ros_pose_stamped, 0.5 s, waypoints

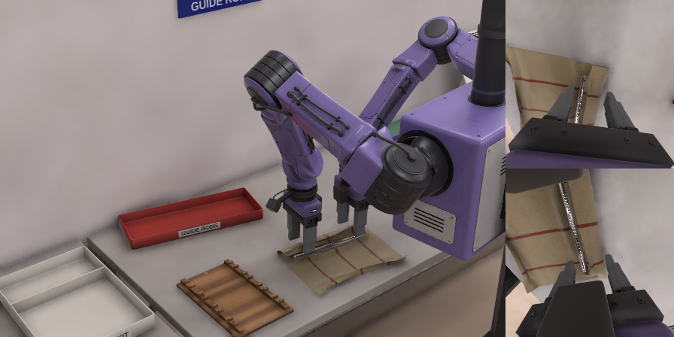R 387 -43 838, 1 0 -100, 96 -27 1, 57. L 425 95 837, 0 0 -100, 96 -27 0, 56. Base. Camera -582 1209 1815, 64 -61 -46, -70 -72 -2
right_pose: {position: {x: 0.3869, y: -0.0434, z: 0.8376}, orientation: {x: 0.797, y: 0.604, z: 0.003, w: 0.002}}
right_gripper: {position: 0.0571}
left_pose: {position: {x: 0.4246, y: 0.0945, z: 0.8370}, orientation: {x: 0.797, y: 0.605, z: 0.001, w: 0.001}}
left_gripper: {position: 0.0565}
base: {forward: 0.0000, left: 0.0000, turn_left: 0.000}

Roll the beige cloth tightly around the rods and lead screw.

right_pose: {position: {x: 0.3869, y: -0.0434, z: 0.8156}, orientation: {x: 0.795, y: 0.606, z: 0.003, w: 0.002}}
right_gripper: {position: 0.0537}
left_pose: {position: {x: 0.4246, y: 0.0945, z: 0.8150}, orientation: {x: 0.794, y: 0.607, z: 0.001, w: 0.002}}
left_gripper: {position: 0.0515}
base: {forward: 0.0004, left: 0.0000, turn_left: 0.000}
